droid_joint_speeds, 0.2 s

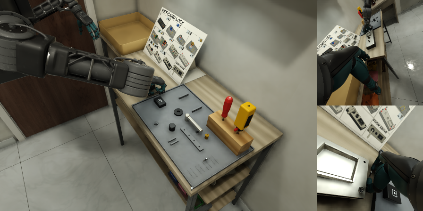R joints 68 30 -109 91 25 -64 95, 541 -124 -4, -1 -9 -100, 99 -11 0, 17, tips 17 24 106, 17 69 107, 6 43 75, -10 40 66. L joints -17 44 24 114 81 -88 -59, 375 397 153, 0 0 -100, -42 91 0, 96, tips 15 12 123, 21 -106 124, 4 -106 125, -13 -107 122. Torso joints 418. Base. Camera 93 -871 783, 37 60 -71, 85 -53 -1

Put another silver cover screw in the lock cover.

[0.00, 0.00, -0.02, 0.00, -0.01, 0.00, 0.02, 0.82, 0.000, 0.000, 0.000, -0.005, 0.004, 0.003, 0.000, 0.000, 0.000, 0.000, 0.000, 0.000, -0.01, 0.00, 0.01, 0.00, 0.00, 0.00, 0.00, 0.00, 0.000, 0.000, 0.000, 0.000, 0.000, 0.000, 0.000, 0.000, 0.000, 0.000, 0.000, 0.000, 0.000, 0.000, 0.000, 0.00]
